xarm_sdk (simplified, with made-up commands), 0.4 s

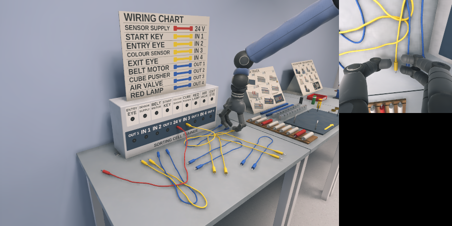R 638 -649 28, 8 -4 -100, 92 -37 9, 19, tips 0 -20 159, 15 21 160, -15 22 160. Base. Camera 294 329 493, 58 -74 -36, -79 -61 -1
arm.set_servo_cartesian([637.8, -648.6, 28.3, 174.8, 0.3, 67.9])
arm.set_gripper_position(106)
arm.move_thumb(0.0, -20.1, 158.7)
arm.move_index(15.2, 21.1, 160.0)
arm.move_middle(-15.2, 21.8, 159.9)
base.move(0.0, 0.0, 0.0)

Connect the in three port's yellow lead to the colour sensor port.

arm.set_servo_cartesian([641.3, -652.4, 6.2, 172.3, 0.1, 71.2])
arm.set_gripper_position(83)
arm.move_thumb(0.0, -18.5, 156.9)
arm.move_index(15.2, 16.2, 159.0)
arm.move_middle(-15.2, 16.8, 158.9)
